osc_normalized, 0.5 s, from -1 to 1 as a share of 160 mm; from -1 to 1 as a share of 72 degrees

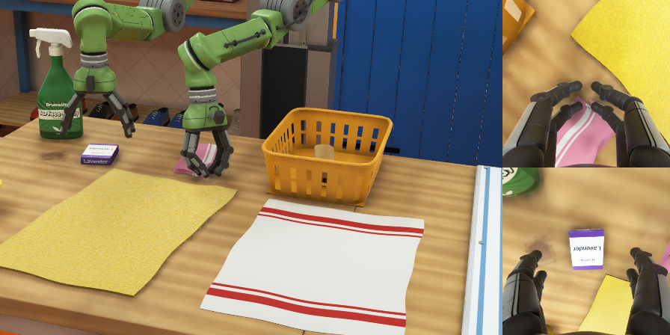R 631 -264 73, 0 0 -100, -23 97 0, 126, tips 18 -74 146, 18 74 146, -18 74 146, -18 -74 146. L 653 14 19, 17 15 -97, 68 -74 0, 12, tips 18 14 146, 18 -14 147, -18 -13 146, -18 16 146. Camera 2175 548 685, -89 -26 -38, -29 96 3

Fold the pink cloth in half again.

[0.002, -0.001, -0.003, 0.000, 0.000, 0.000, -1.00, 0.000, 0.000, 0.000, 0.000, 0.000, 0.000, 0.000, 0.000, 0.000, 0.000, 0.000, 0.000, -0.027, 0.028, 0.004, -0.003, -0.002, 0.000, 1.00, 0.000, -0.040, 0.000, 0.000, 0.044, 0.001, 0.000, 0.043, 0.003, 0.000, -0.031, 0.002]
